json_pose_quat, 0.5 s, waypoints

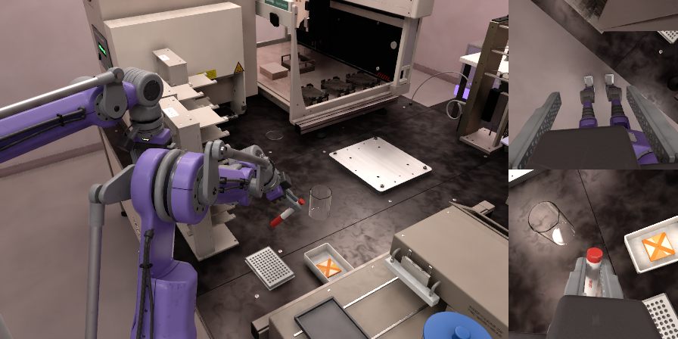R 603 -270 165, 43 -43 -80, -89 -37 -27, 16. L 413 22 330, 0 0 -100, 0 -100 0, 80. Camera -244 -407 875, 79 24 -57, 27 -96 -3
{"right": {"position": [0.603, -0.270, 0.165], "rotation": [0.050, 0.767, -0.557, 0.314], "gripper": 0.016}, "left": {"position": [0.413, 0.022, 0.330], "rotation": [0.000, -1.000, 0.000, 0.000], "gripper": 0.080}}

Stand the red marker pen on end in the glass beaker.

{"right": {"position": [0.725, -0.305, 0.227], "rotation": [0.146, 0.788, -0.338, 0.494], "gripper": 0.000}}
